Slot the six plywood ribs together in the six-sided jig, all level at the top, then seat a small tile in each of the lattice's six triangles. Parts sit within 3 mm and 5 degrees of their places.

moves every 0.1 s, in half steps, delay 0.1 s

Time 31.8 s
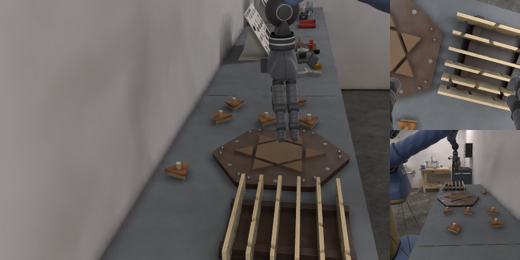C523 R547608507500600500497500400152t500408677i515590678m485590678e577514611

R501498498
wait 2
Re496500499
hold
R503500497e494498499
Re492496500
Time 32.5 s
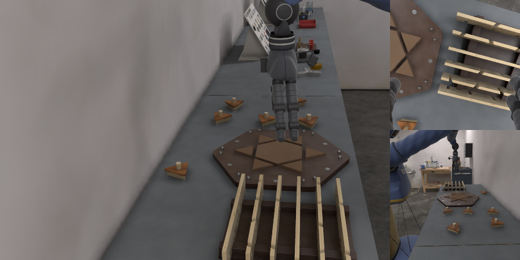C523 R547608507500600500497500400152t500408677i515590678m485590678e577513611

Re490494500
Re490496500
Re490494502
Re490490500
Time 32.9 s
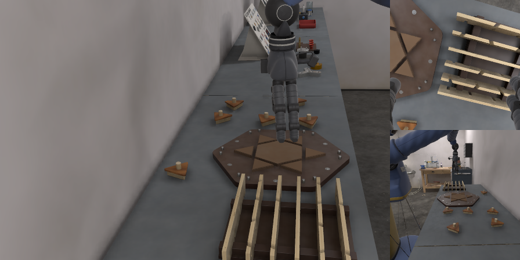C523 R547608507500600500497500400152t500408677i515590678m485590678e575511611

Re490490500
Re488490501
Re488490501
Re488488501
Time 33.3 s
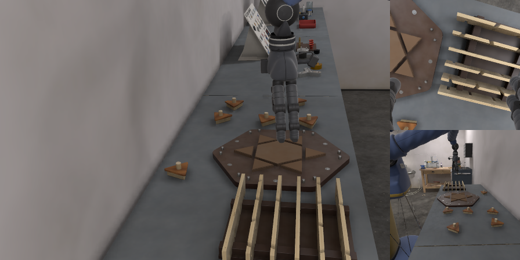C523 R547608507500600500497500400152t500408677i515590678m485590678e573508611

Re488488501
Re488486501
Re488488501
Re490488500
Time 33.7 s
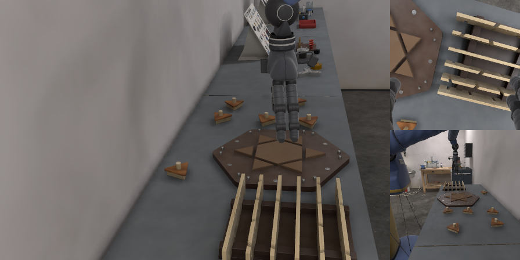C523 R547608507500600500497500400152t500408677i515590678m485590678e570504611

Re490490500
Re490490500
Re489488498
Re489488498
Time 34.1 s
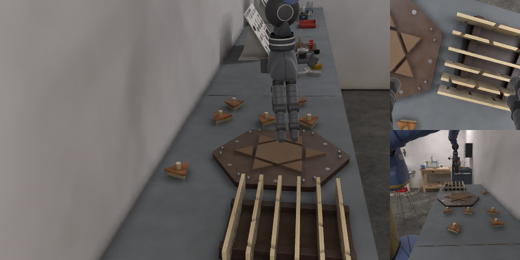C523 R547608506500600500497500400152t500408677i515590678m485590678e568501611

Re489486498
Re491486498
Re491488498
Re491490498
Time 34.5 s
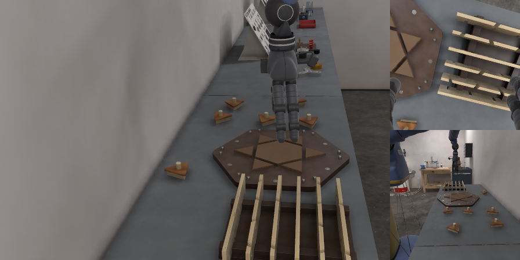C523 R547608507500600500497500400152t500408677i515590678m485590678e567498610

Re492488500
Re491488498
Re491488498
Re493486498
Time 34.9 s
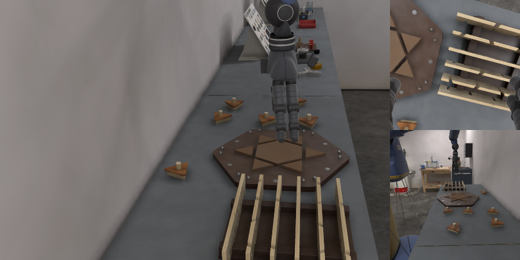C523 R547608507500600500497500400152t500408677i515590678m485590678e565494610

Re493488498
Re493492498
R502496500e496492499
Re498494499
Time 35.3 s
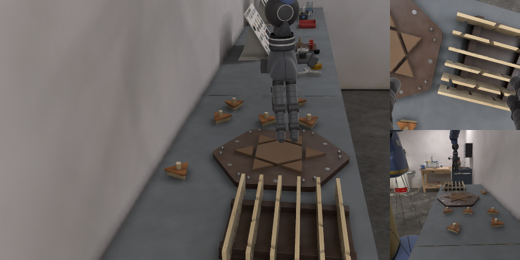C523 R547608507500600500497500400152t500408677i515590678m485590678e564490609

R503496497e498496499
Re496498499
hold
hold
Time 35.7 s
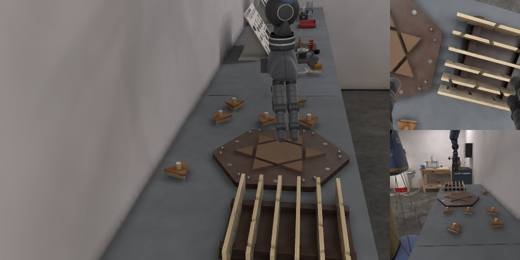C523 R547608507500600500497500400152t500408677i515590678m485590678e563489608

Re500500498
hold
hold
hold
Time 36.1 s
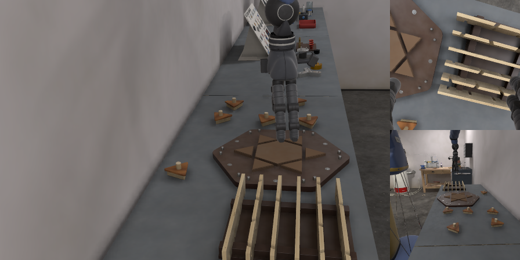C523 R547608507500600500497500400152t500408677i515590678m485590678e563489608

R504500493500496500500t500507500i500493500m500493500e501494494
R507506486500488500500t500512500i500488500m500488500e502486481
R515520468498468500500t500511500i500489500m500489500e499498469
R523538449498448500500t500509499i500490499m500490499e496516456
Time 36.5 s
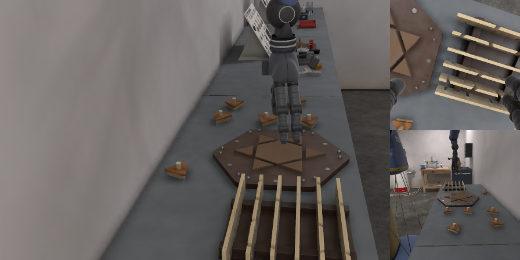C523 R549610503500600499509499400138t500419677i515579679m485579679e563487604

R531554433496430499500t500507499i500490499m500490499e495526437
R536564419496418499500t500506500i500489500m500489500e498524422
R539568414496412499500t500506500i500488500m500488500e501528409
R539568413495410497500t500507500i500488500m500488500e505530402
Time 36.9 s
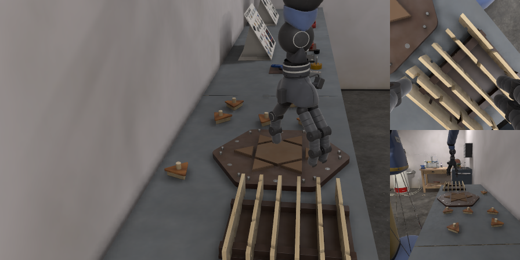C523 R556624487503600498564497423118t500426677i515567678m485567678e563492587

R536566417495414497500t500508500i500488500m500488500e510528403
R534562426495422497500t500508500i500488500m500488500e513526408
R526558444498442499500t500508500i500488500m500488500e511530427
R518554463498462500500t500509500i500488500m500488500e508532449
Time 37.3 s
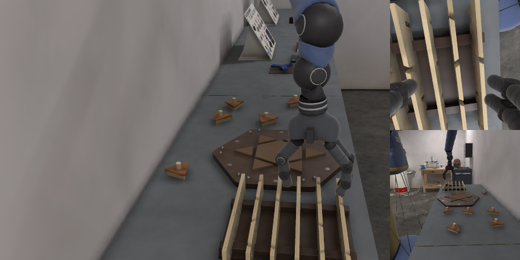C523 R563638472507600499595493469094t500436677i515553678m485553678e566497567

R510542481498480500500t500509500i500488500m500488500e504528472
R505526495t500510500i500488500m500488500e500518492
R500508502t500510500i500488500m500488500
R502500501t500511500i500488500m500488500
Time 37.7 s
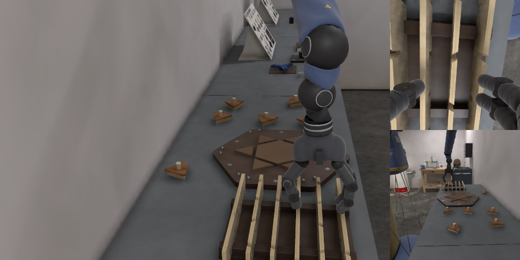C523 R563645469507600499597493478069t500447677i515539678m485539678e567501562

Rt500512500i500488500m500488500
Rt500512500i500488500m500488500
Rt500512500i500489500m500489500
Rt500512500i500495500m500495500
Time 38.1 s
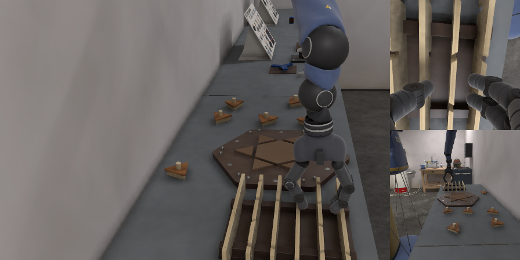C523 R564645469507600499597493478044t500460677i515526678m485526678e567501562

R502496500t500512500i500496500m500496500
Rt500512500
R504496501t500502499i500496499m500496499
Rt500508497i500491498m500491498
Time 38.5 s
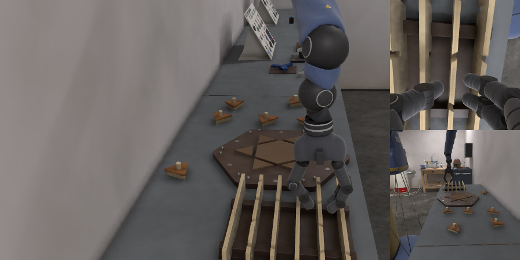C523 R564645469507600499597493478025t500474677i515521678m485521678e567501562

Rt500502500i500499500m500499500
Rt500509498i500496499m500496499
R500500500t500499502i500505501m500505501
R500506498t500500501e496524507
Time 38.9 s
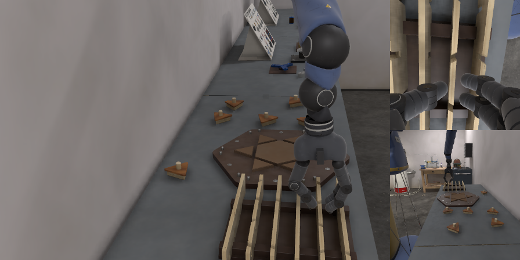C523 R564645469507600498597493478015t500479675i515517677m485517677e566501563

R500516498i500504501m500504501e493546512
R500528500500500498500e493552512
R500528500
R500520500
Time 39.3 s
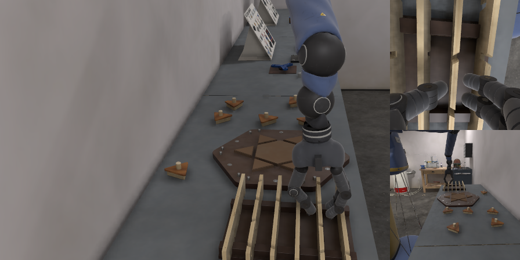C523 R563650469508600498597492478021t500478677i515521678m485521678e565508564

R501510498
hold
hold
Rt500504500i500496500m500496500
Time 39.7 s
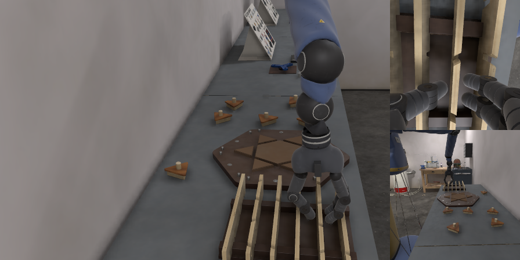C523 R563652469508600498597492478021t500478677i515521678m485521678e565511564

Rt500505500i500495500m500495500
Rt500505500i500495500m500495500
Rt500505500i500495500m500495500
Rt500505500i500495500m500495500
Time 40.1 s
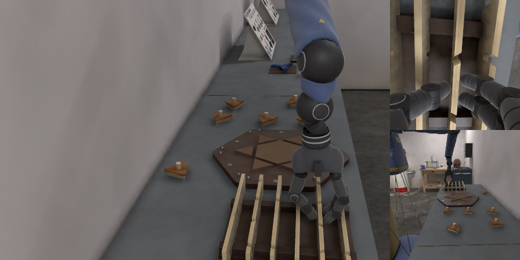C523 R563652469508600498597492478011t500483676i515516678m485516678e565511564

Rt500505500i500495500m500495500
Rt500499500i500498500m500498500
Rt500509496i500493497m500493497
Rt500518491i500487494m500487494
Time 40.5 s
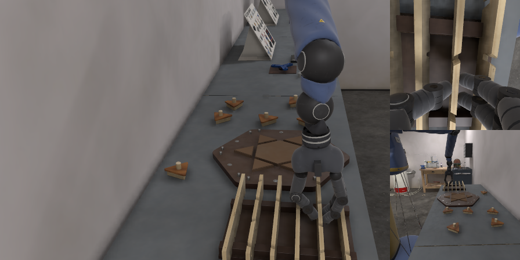C523 R563652469508600498597492478007t500484677i515514679m485513679e565510564

Rt500525487i500482491m500482491
hold
Ri500482492m500482492
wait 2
R502486500
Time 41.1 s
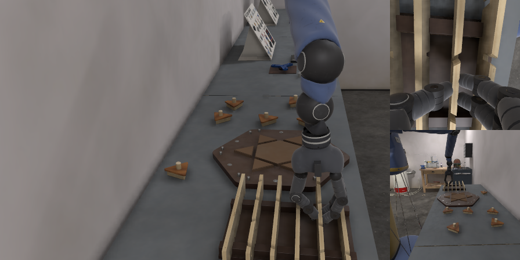C523 R563652469508600498597492478003t500487676i515512678m485512678e565511564

R502472500
R502444501
R502420501
R500416502
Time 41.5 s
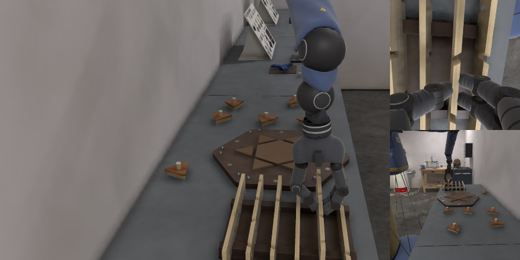C523 R563641469508600498597492478003t500487676i515512678m485512678e565503566

R500430508
R494458528e497468530
R488484552e491482549
R481496583e487490575
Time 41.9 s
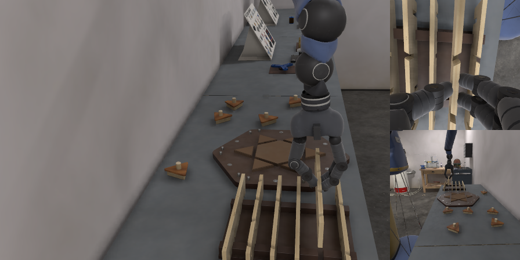C523 R562632474507600498597492478003t500487676i515512678m485512678e565497571

R474500607500500500500e487490598
R473498620e490484605
R474496623
R474496622
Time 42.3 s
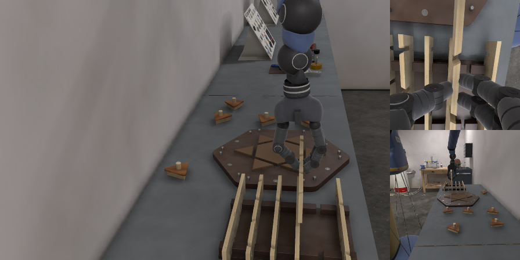C523 R556632497507600498597492478003t500487676i515512678m485512678e563493590

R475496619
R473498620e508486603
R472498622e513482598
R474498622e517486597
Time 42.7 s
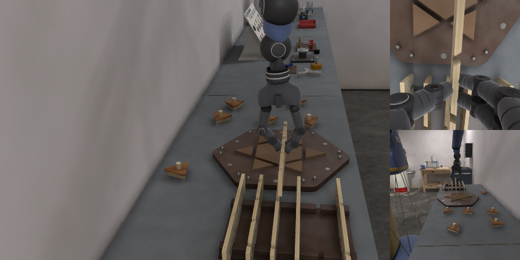C523 R550632524507600497597492478003t500487676i515512678m485512678e563490614

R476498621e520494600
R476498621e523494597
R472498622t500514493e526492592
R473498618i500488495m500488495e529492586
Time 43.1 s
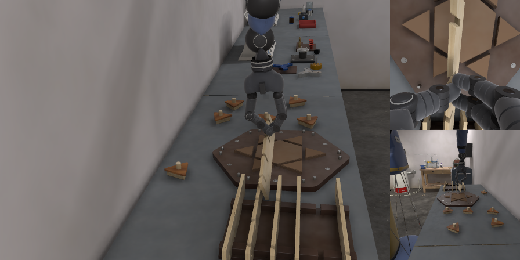C523 R543632555507600497597492478000t500496672i515505675m485505675e570487642

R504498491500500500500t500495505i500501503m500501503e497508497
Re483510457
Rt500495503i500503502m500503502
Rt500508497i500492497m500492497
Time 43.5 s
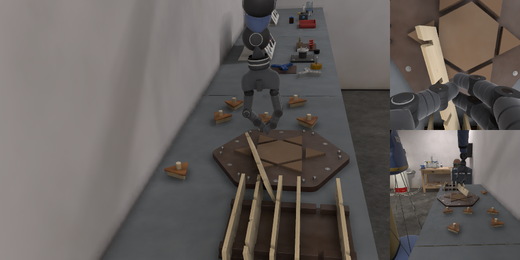C523 R543632554507600497597492478000t500493675i515507678m485507678e569487641

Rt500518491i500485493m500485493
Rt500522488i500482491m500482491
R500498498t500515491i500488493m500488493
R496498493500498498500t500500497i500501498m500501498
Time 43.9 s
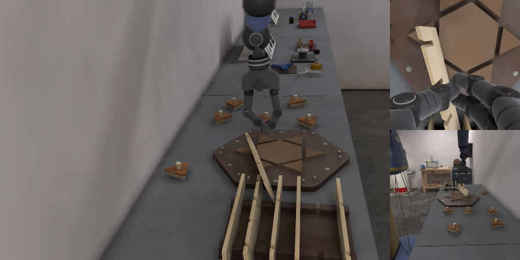C523 R543632554507600497597492478000t500496674i515504677m485504677e570486641

R489500482500494490500t500485502i500514501m500514501
R481504474498488484500t500482503i500516502m500516502
R472506470497484478500
R468508469498484476500
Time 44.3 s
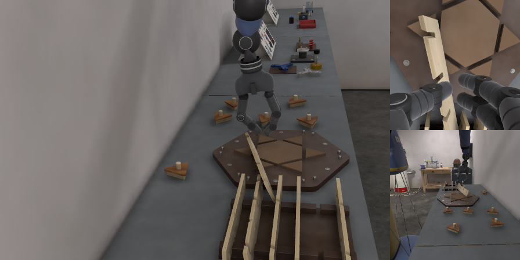C523 R539633550519598497597481486016t500480676i515518678m485518678e567489634

R467508465498484476500
R469508464500482475500
R472506468501484477500
R476506471502486481500
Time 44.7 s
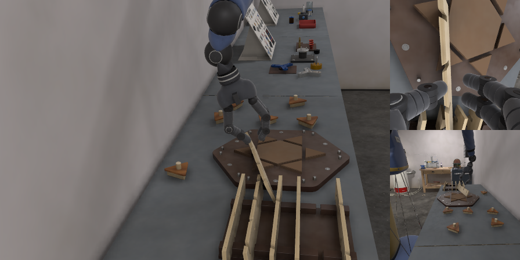C523 R533635544536593499593464497021t500477677i515520678m485520678e564493619

R482510478501488485500e489542422
R489512482502492489500e492546440
R500518490501496494500
R507524494501498498500
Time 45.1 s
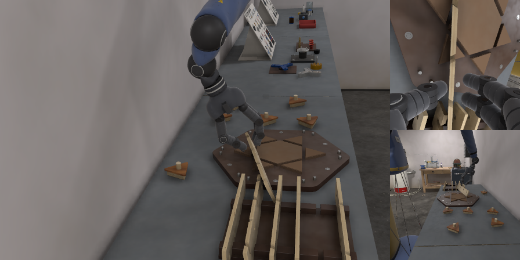C523 R529638539545589502589455504021t500477677i515521678m485521678e561500603

R510524498502498500500
R510518498
R506508499
hold
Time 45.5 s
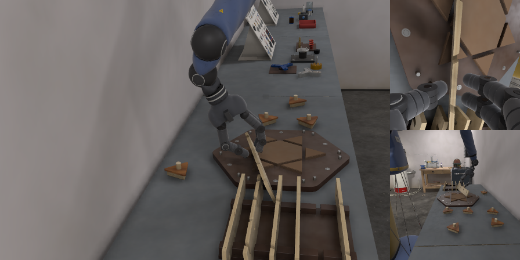C523 R531643539546589503588454505021t500477677i515521678m485521678e561504601

hold
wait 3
R503498495
hold
hold
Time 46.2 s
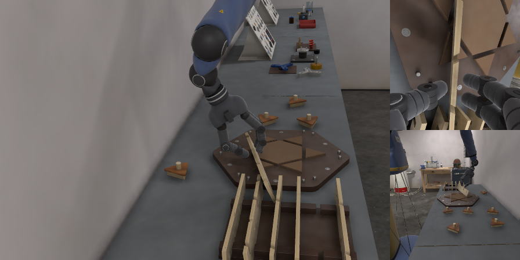C523 R531643539546589503589454505021t500477677i515521678m485521678e561504601

hold
R504498499
R506502499
R508510498
R510516498
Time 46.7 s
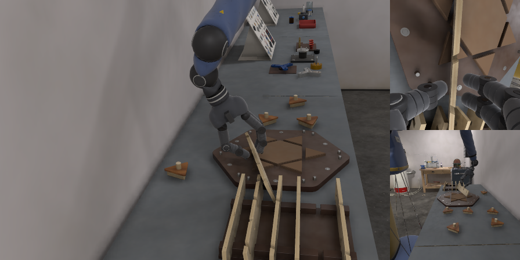C523 R532644539546589503589454505021t500477677i515521678m485521678e561505601

R512518497
R512516497
R510512498500502500500
R507506496
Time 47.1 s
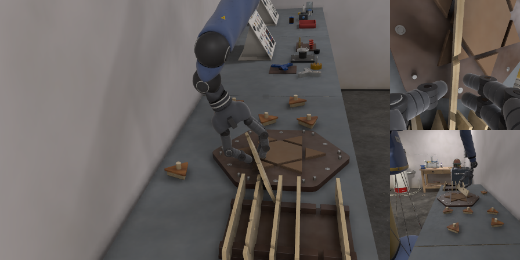C523 R533647539546589503589454504021t500477677i515521678m485521678e561507601

hold
hold
Rt500505500i500496500m500496500
Rt500506500i500495500m500495500
Ri500495500m500495500
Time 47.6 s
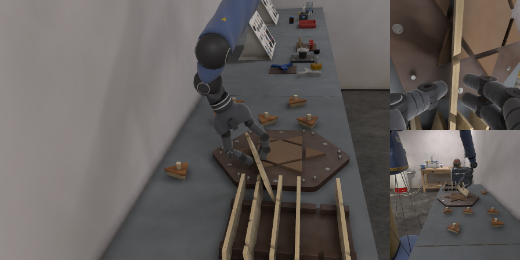C523 R534648538546589503589454504017t500479677i515519678m485519678e561508602

Rt500506500i500495500m500495500
Rt500506500i500495500m500495500
Rt500506500i500495500m500495500
Rt500502499i500499499m500499499
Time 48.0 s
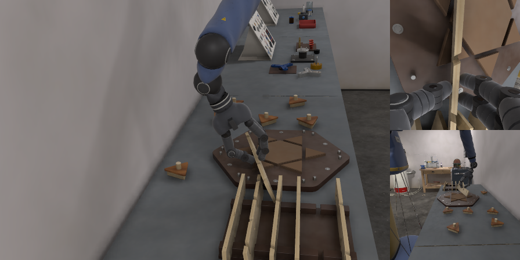C523 R533648538546589503589454504006t500486678i515514679m485514679e561508602

Rt500510495i500492496m500492496
Rt500519490i500486493m500485493
Rt500525486i500481491m500480491
Rm500481492
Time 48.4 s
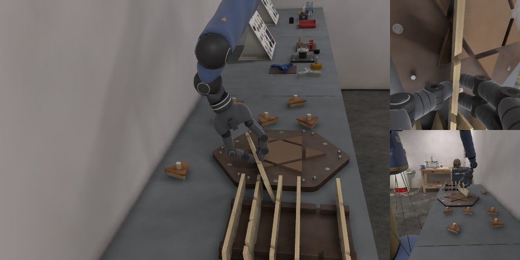C523 R534648538546589503589454504004t500487676i515513678m485513678e561508602

Rt500523488
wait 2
R502496500
R502492500
R502486500
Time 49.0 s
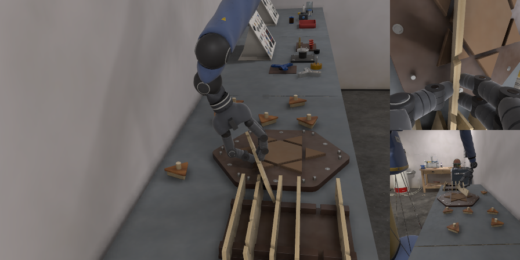C523 R533648539546589503589454504003t500488676i515513677m485513678e561508602

R503478497
R503470497
R501464498
R501460498500500498500
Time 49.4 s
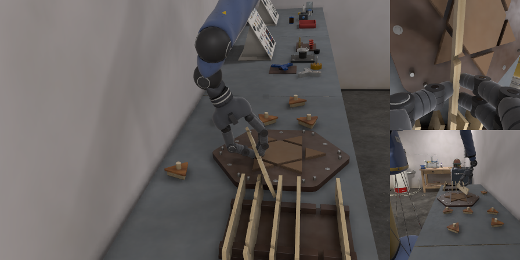C523 R534643538546589503589454504003t500488676i515513677m485513678e561506603

R502460500
R502462501
R502464500
R501468498
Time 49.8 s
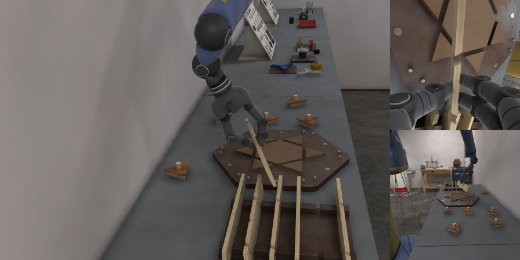C523 R534635539547588502588453504003t500488676i515513677m485513678e561500604

R501474498
R504484499
R503492497
R501496498
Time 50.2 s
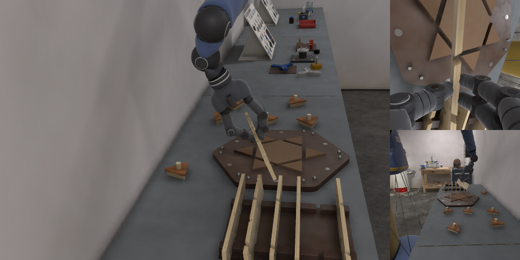C523 R534631539547588502588453504003t500488676i515513677m485513678e562497605

R501496498
hold
hold
R503496503500500502500
R505496513499502506500
